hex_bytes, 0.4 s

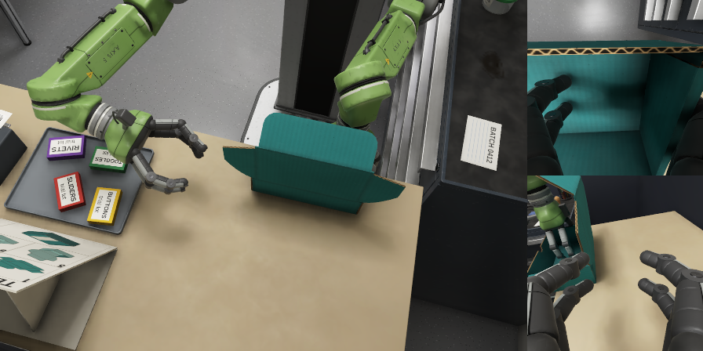R -120 696 384, 88 33 -35, -39 9 -92, 56, tips 18 -36 146, 18 36 146, -18 36 146, -18 -35 146. L 179 821 444, 3 100 -9, 96 -5 -27, 97, tips 18 57 147, 18 -57 145, -18 -61 147, -18 58 146. Base. Camera 841, 2 88 47, 100 -2 0

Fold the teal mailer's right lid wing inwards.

82A893A7781080180F8E08008008008008008008008008008008008008008008008008008003E5800800800800800800800800800800800800800800800
